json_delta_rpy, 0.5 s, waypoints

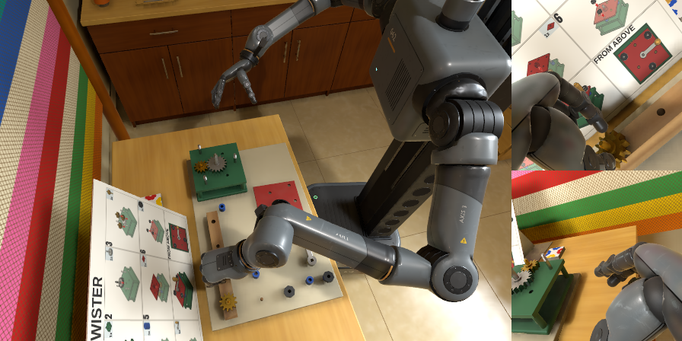R 526 -115 116, -9 80 -60, 100 9 -3, 96, tips 17 -13 122, 29 106 123, 6 107 125, -18 107 121. L 564 405 81, 0 0 -100, -100 -8 0, 12, tips 17 -27 123, 25 -66 125, 6 -43 74, -13 -40 67. Base. Camera 508 615 827, -4 -55 -84, -100 4 2

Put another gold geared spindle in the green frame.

{"right": {"thumb": {"thumb_x": 0.0, "thumb_y": 0.1, "thumb_z": 0.0}}, "left": {"position": {"x": -0.1, "y": 0.0, "z": 0.0}, "grip": 0.01, "thumb": {"thumb_x": 0.0, "thumb_y": -7.2, "thumb_z": 0.0}, "index": {"index_x": -1.4, "index_y": 11.1, "index_z": -0.8}, "middle": {"middle_x": 0.0, "middle_y": -0.2, "middle_z": -0.2}, "ring": {"ring_x": 0.0, "ring_y": -0.2, "ring_z": -0.4}}, "base": {"forward": 0.5, "left": 0.0, "turn_left": 0.0}}
